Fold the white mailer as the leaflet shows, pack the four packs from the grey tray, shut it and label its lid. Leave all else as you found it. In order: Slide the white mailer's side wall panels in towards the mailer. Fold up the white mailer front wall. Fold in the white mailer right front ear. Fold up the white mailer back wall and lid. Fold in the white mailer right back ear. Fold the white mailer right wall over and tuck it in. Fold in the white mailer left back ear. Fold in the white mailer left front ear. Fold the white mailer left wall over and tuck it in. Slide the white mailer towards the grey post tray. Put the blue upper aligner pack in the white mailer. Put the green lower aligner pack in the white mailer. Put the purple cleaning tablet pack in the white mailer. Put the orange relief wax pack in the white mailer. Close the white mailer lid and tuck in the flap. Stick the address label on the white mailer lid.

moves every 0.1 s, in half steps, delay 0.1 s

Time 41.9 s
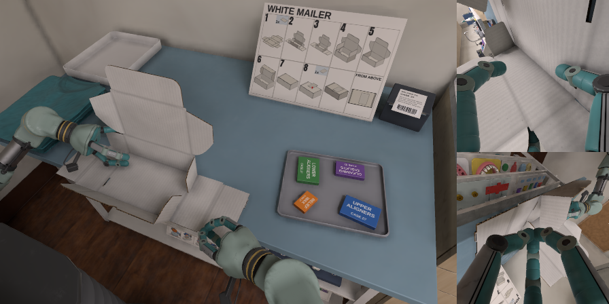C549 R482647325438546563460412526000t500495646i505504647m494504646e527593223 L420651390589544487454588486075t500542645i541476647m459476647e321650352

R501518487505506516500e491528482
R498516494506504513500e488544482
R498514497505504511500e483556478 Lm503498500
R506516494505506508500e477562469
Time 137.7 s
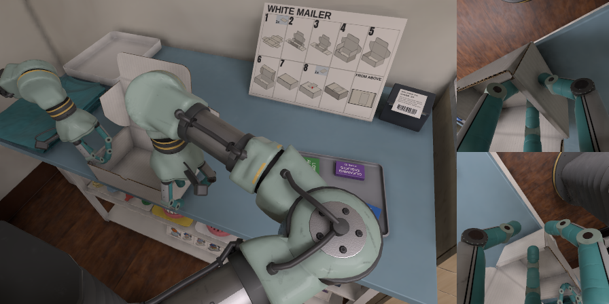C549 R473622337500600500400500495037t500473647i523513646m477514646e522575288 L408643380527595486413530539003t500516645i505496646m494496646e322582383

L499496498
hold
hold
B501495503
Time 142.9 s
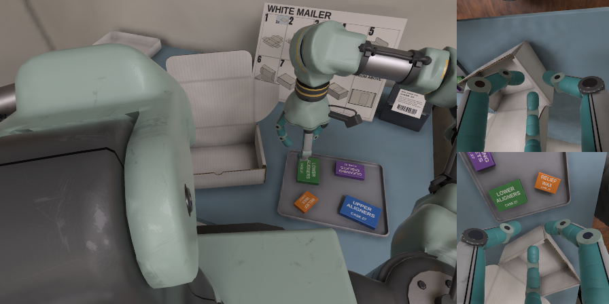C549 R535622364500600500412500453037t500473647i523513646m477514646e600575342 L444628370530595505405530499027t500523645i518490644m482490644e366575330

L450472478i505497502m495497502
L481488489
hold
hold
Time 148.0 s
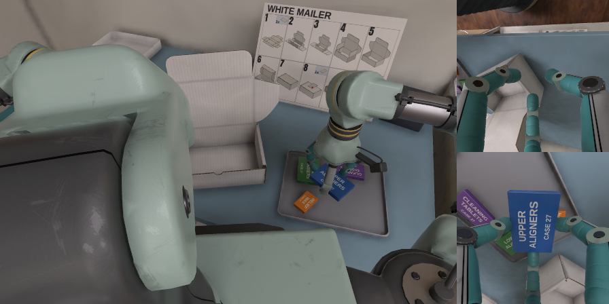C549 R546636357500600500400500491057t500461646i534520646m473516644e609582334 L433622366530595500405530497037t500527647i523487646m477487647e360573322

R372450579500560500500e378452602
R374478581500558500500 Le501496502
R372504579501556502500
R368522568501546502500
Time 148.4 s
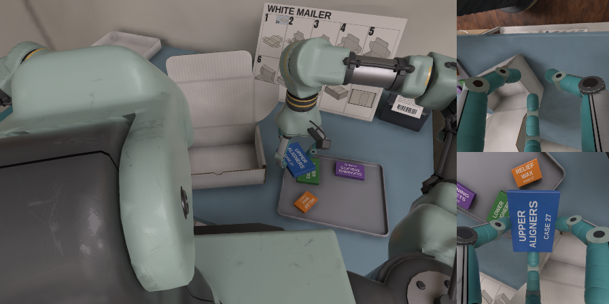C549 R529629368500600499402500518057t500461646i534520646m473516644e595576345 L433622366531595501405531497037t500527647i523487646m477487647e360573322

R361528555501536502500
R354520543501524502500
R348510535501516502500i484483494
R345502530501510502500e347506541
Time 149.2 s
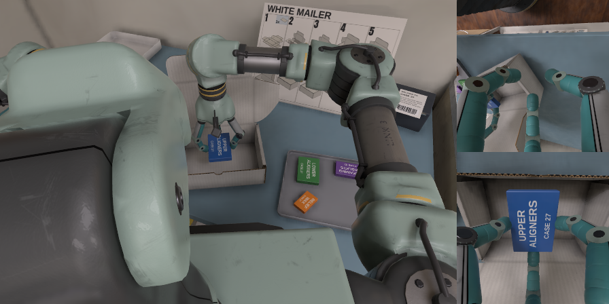C549 R482635383500600499410501544057t500461646i534519646m474516644e547578362 L432622366531595500405531497037t500527647i523487646m477487647e360572321

R461622506501502502500
R488618500
R499596498
R502560496
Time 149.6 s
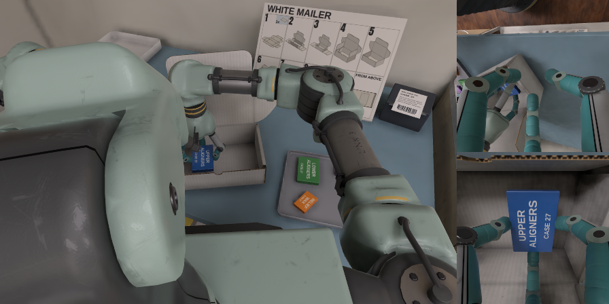C549 R475652385500600499411500545057t500461646i534519646m474516644e542591362 L433622366531595500405531497037t500527647i523487646m477487647e360572322

Rt500512497i487489496m505495498
Rt500504499i496496499m502498499
Rt500499500i501500500m499500500
Rt500498500i502501500m499501500
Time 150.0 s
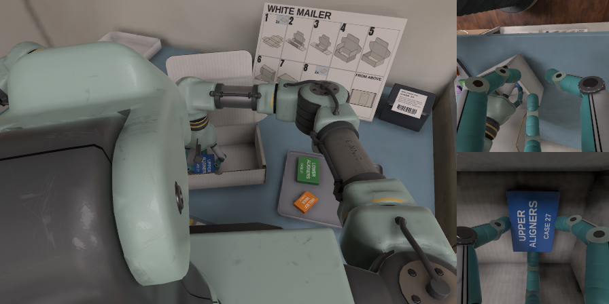C549 R475658385500600500411500545058t500460646i534520646m473516644e541594362 L433622366531595500405531497037t500527647i523487646m477487647e360572321

Rt500497500i503501500m497502500
Rt500497500i503501500m496502500
Rt500493500i507504500m489506501
Rt500495500i504503500m489506502
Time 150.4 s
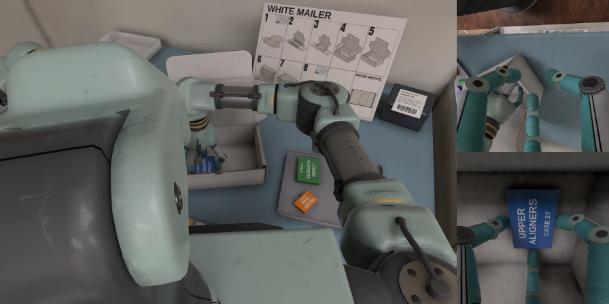C549 R475658385500600500411500545066t500456647i538521646m469518645e542594362 L433622366531595500405531497037t500527647i523487646m477487647e360572322

hold
hold
R502490499m498501500
R502454499
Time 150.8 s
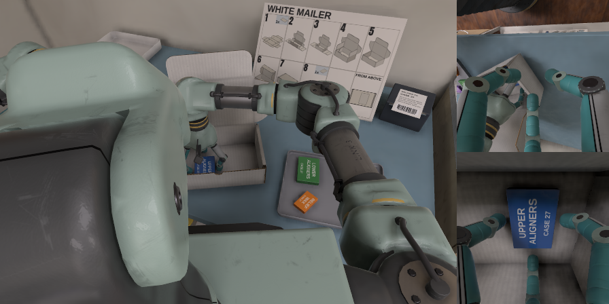C549 R475658385500600500411500545079t500452647i542524646m460523647e542594362 L433622366531595500405531497037t500527647i523487646m477487647e360572322

R502410499
R503372498
R511360495500498500500
R544384488500492500500
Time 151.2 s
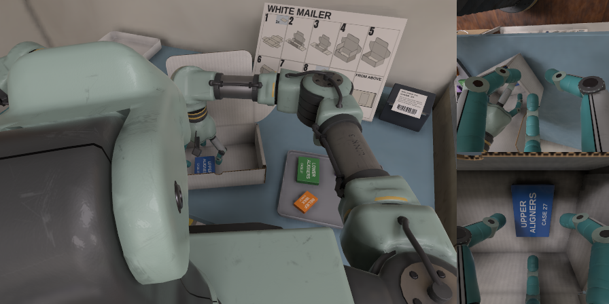C549 R475648385500600500411500545080t500452647i542524646m459524646e542587362 L433622366531595500405531497037t500527647i523487646m477487647e360572322

R582418479500486500500e578454494
R619456474500480500500
R639480471500476500500
R647492468500474500500
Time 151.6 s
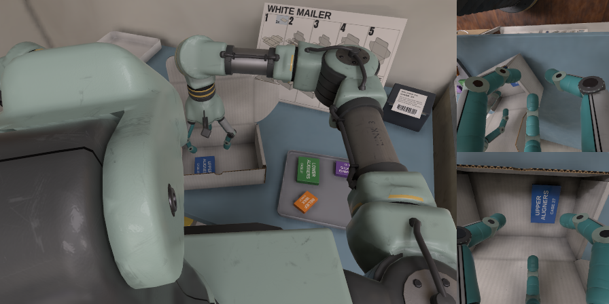C549 R486633382500600501408499539080t500452647i542524646m459524646e557576361 L433622366531595500405531497037t500527647i523487646m477487647e360572322

R647496466499472498500m499500500
R646490467499466498500
R646480467499460498500t500499500i501501500m498501500e627510450
R645470469499448498500e623510443
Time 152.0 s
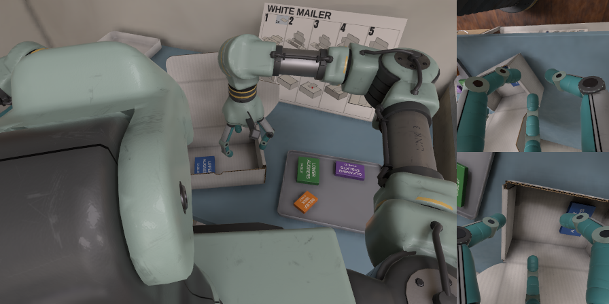C549 R509632378500600501403499524080t500452647i542524646m458524646e578577355 L433622366531595500405531497037t500527647i523487646m477487647e360572321

R644468472499438498500t500499500e617514438
R639492475500436500500e610534435 Le503504505
R634526482500442500500
R623566486499450498500
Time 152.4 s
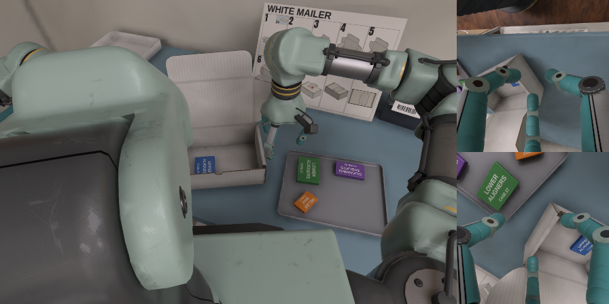C549 R528629374499600501400499498082t500451647i542525646m457525646e592579347 L433622366531595500405531497037t500527647i523487646m477487647e360573321

R605586493499456498500
R573572495499468498500
R541544497
hold
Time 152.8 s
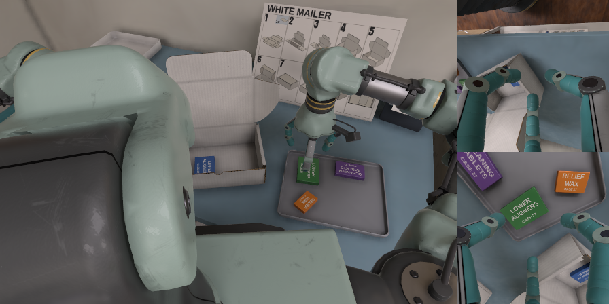C549 R545639373499600500404499473082t500451647i542525646m457525646e605591338 L433622366531595501405531497037t500527647i523487646m477487647e360573321

hold
hold
hold
R499528498t500499500i501500500
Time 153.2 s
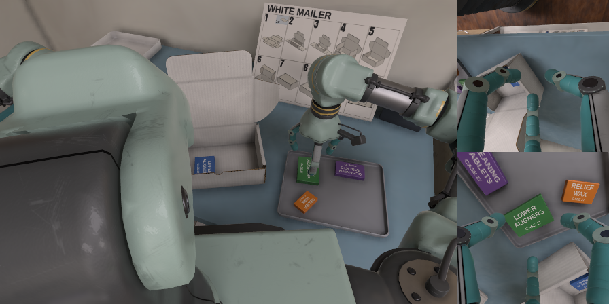C549 R547642373500600500405500470082t500451647i542525646m457525646e606593336 L433622366531595500405531497037t500527647i523487646m477487647e360573322

R497558499
R497576502
R498574501
R498562501
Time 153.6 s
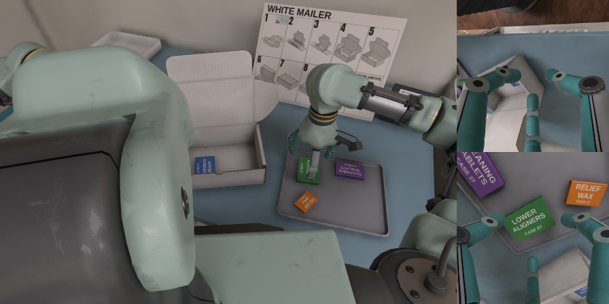C549 R546648373500600500405500470083t500450647i543525646m457525646e606597336 L433622366531595501405531497037t500527647i523487646m477487647e360573322

R499550498
R501534497
hold
hold
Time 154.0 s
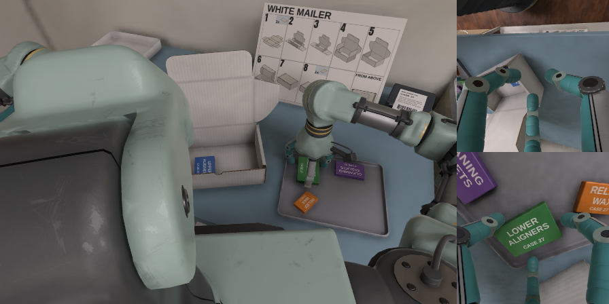C549 R546658373500600500405500470083t500450647i543525646m457525646e605603335 L433622366531595500405531497037t500527647i523487646m477487647e360573322

Rt500504500i496498500m504498500
Rt500512500i489494500m511494500
Rt500512500
Rt500512500i490494500m510494500
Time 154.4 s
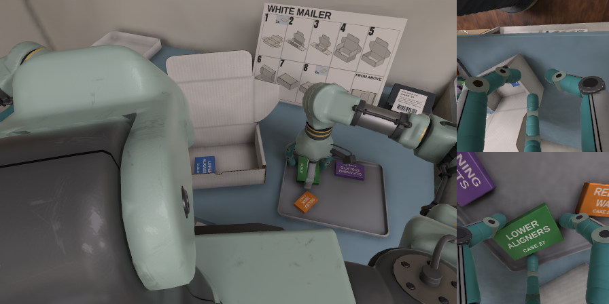C549 R546658374500600500405500470074t500455647i539522647m461523647e605604334 L433622366531595500405531497037t500527647i523487646m477487647e360573322

Rt500502499i497498499m503498499
Rt500508498i490494497m510493497
Rt500514496i483490494m518489494
Rt500517495i482490494m519488493
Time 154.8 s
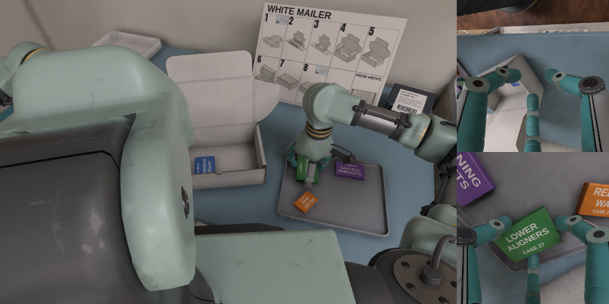C549 R546658373500600500405500470063t500460647i533519646m466521646e605604334 L433622366531595500405531497037t500527647i523487646m477487647e360573322

Ri487492496m517487494
Ri493496498m515484494
Ri494497499m515483494
R499490498m514482494e495504503
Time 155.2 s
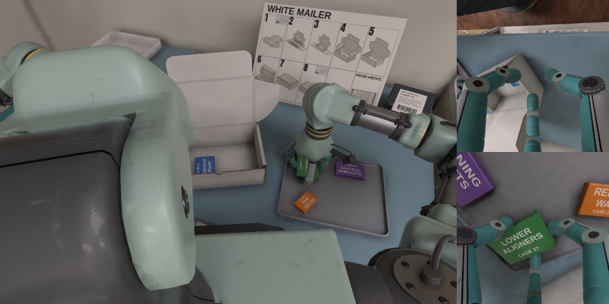C549 R546658373500600500405500470055t500462646i526515644m469522646e605604334 L433622366531595500405531497037t500527647i523487646m477487647e360573322

R493452500500498500500e493482512
R483408499500494500500i494496498m513481494e488448525
R463376503502488499500
R442364502500480500500t500514496m513480494
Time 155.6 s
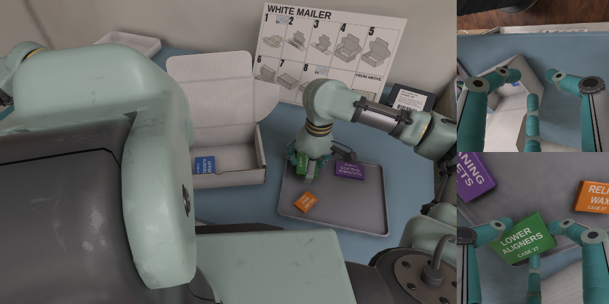C549 R545651374500600500405500468055t500461646i525515644m468521646e604598337 L433622366531595500405531497037t500527647i523487646m477487647e360573322

R421368499500476500500
R406382499500474500500i496497499m513480494
R390426500500474500500
R376474507500476500500i498498499
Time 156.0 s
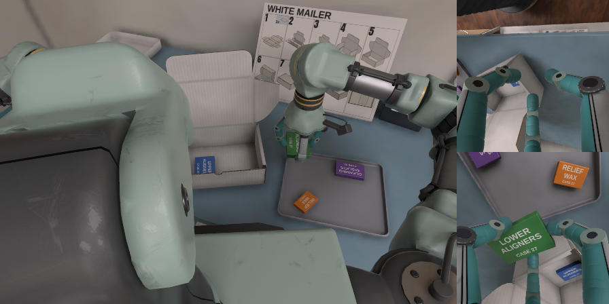C549 R535634374500600500409500459055t500460646i524515644m467519646e598587344 L433622366531595500405531497037t500527647i523487646m477487647e360573322

R364512515500480500500e379514567
R357526522500486500500e365530565
R352520526i499498500m513481494
R349508525501494502500
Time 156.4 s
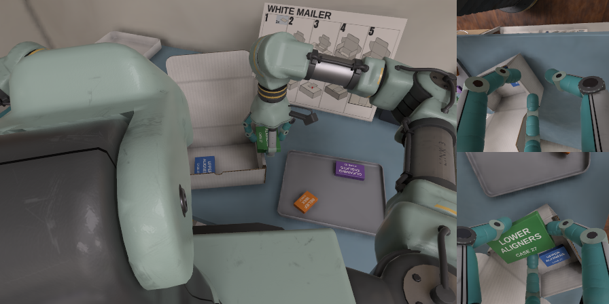C549 R513633377500600500415500448055t500460646i524515644m467519646e576586356 L433622366531595500405531497037t500527647i523487646m477487647e360572322

R348502523
R350502522
R357514522e351522521
R370536521t499516496i500499500m514482493
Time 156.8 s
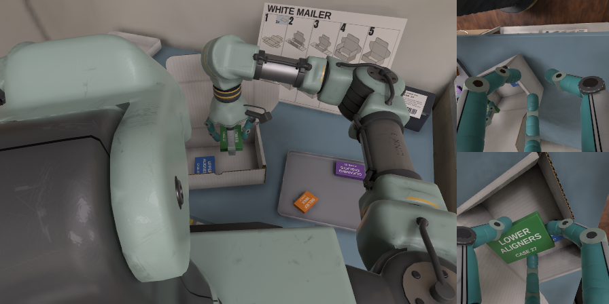C549 R489634381500600500416500446055t500460646i525514645m466519646e553586362 L433622366531595500405531497037t500527647i523487646m477487647e360572321

R409574514501498502500
R449604507
R482606502
R499590498
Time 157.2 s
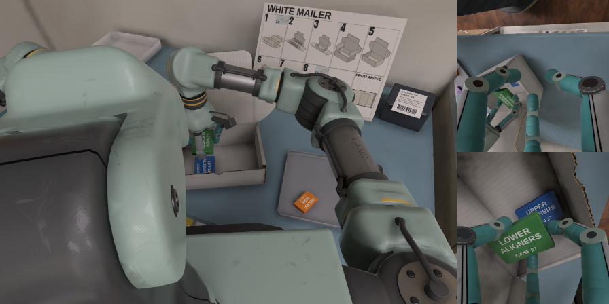C549 R475645384500600499416500446055t500461646i525514645m466519646e541597361 L432622366531595501405531497037t500527647i523487646m477487647e360573322

R502556496
Rt499512497i500499500m511487496
R502508496502500499500t500504499i500499500m504495499
Rt500499500i501500500m499500500
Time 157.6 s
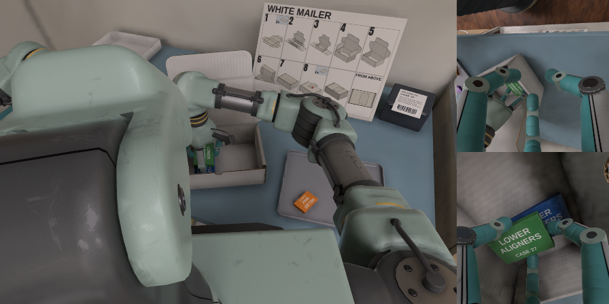C549 R475654384500600500416499446055t500460646i525514645m466519646e541603360 L433622366531595501405531497037t500527647i523487646m477487647e360573322

Rt500498500i502501500m498500500
Rt500497500i503502500m497501500
Rt500497500i504503500m497501500
Rt500493500i512508501m493504500
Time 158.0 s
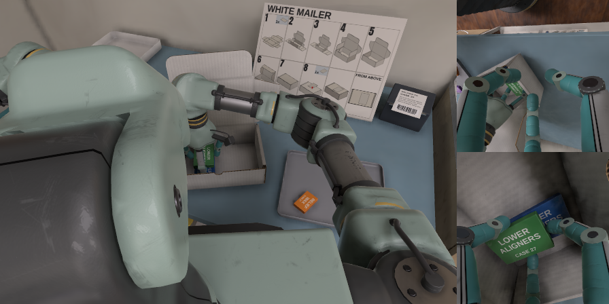C549 R475654384500600500416500446062t500457646i527515645m463521646e541603360 L433622366531595500405531497037t500527647i523487646m477487647e360573322

Rt500495500i512507501m496503500
Rt500498500i509506501
hold
R501490497i502502500
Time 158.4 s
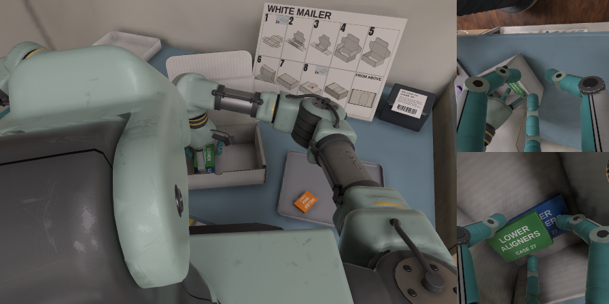C549 R475654384500600500416500446077t500452646i538522646m459523646e541603360 L433622366531595500405531497037t500527647i523487646m477487647e360573322

R501452497
R505408497i501500500
R516374495500498500500e510412512
R538370492500496500500e528406510
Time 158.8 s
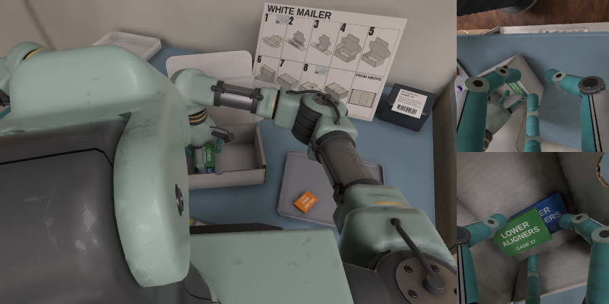C549 R475647384500600500416500446078t500452646i540523646m459524646e542595362 L433622366531595500405531497037t500527647i523487646m477487647e360573322

R574402485498490501500e564436503
R611442480500486500500
R639476475500482500500
R652492472500482500500
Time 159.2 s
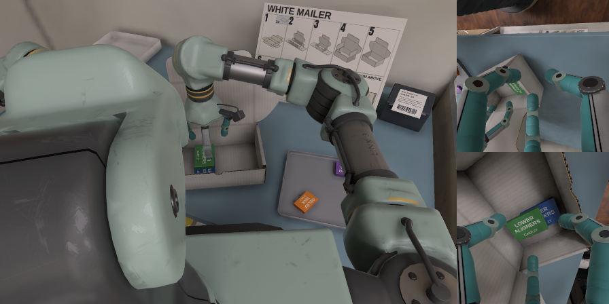C549 R483633382500600500418500442078t500452646i540523646m459524646e550587362 L432622366531595501405531497037t500527647i523487646m477487647e360573322

R656494472498482501500e642514464
R656492472497484499500t500503500i498499500m502499500
R653480478499492498500t500504500i495497500m505497500
R652472487499500498500i498499500m503498500
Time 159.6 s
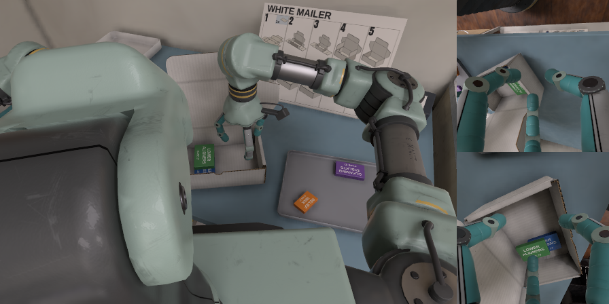C549 R506632378499600500424500435078t500453646i540523646m459523646e572588357 L433622366531595500405531497037t500527647i523487646m477487647e360573322

R653478496499506498500t500503500i496498500m504498500
R653494503t500501500i500500501m500500501e614512433
R653518503500502500500i501500500m499500500e603534428 Le506496506
R653534500500496500500i501501500e597550422
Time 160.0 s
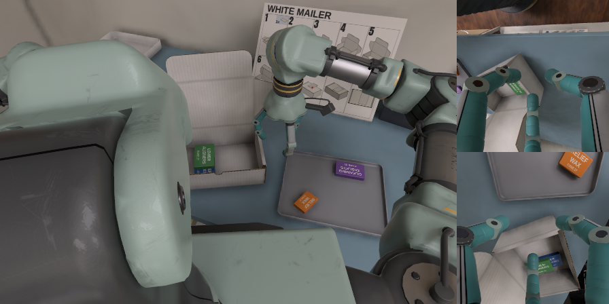C549 R532629378500600500424500436070t500457646i537521647m463521647e596588345 L433622366531595501405531497037t500527647i523487646m477487647e360573321

R650540492500494500500e593550415
R650544485501492497500
R648548477499492498500
R639546475501492497500
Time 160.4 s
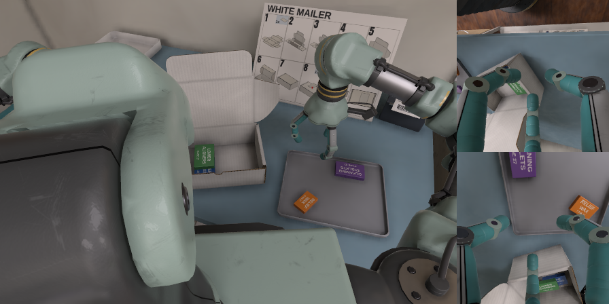C549 R552635377499600500425499434071t500457646i537522647m462522646e607593335 L433622366531595500405531497037t500527647i523487646m477487647e360572321

R601532479
R561518487
hold
hold
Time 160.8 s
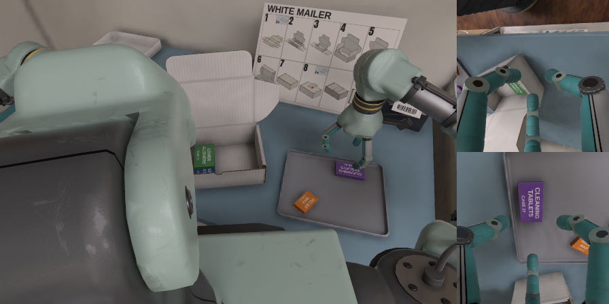C549 R570641374500600500427500431071t500457646i537522647m462522646e616597323 L433622366531595500405531497037t500527647i523487646m477487647e360572321

hold
R499498498500500500500
hold
hold
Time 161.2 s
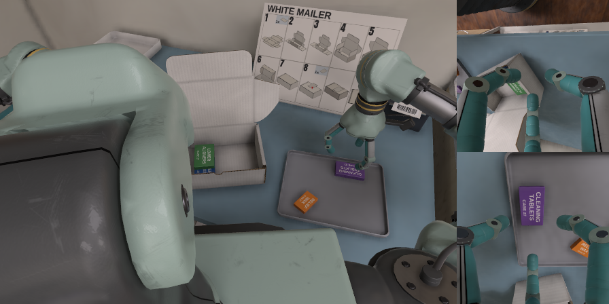C549 R571641374500600500428500431071t500457646i537522647m462522646e617597323 L433622366531595500405531497037t500527647i523487646m477487647e360572321

R498536494500498500500
R499572491t500504500i494496499m506497499
R498588489t500502500i499499500m502499500
R498578489t500506499i493496499m507496499
R495556489t500499501i501501501m499501501
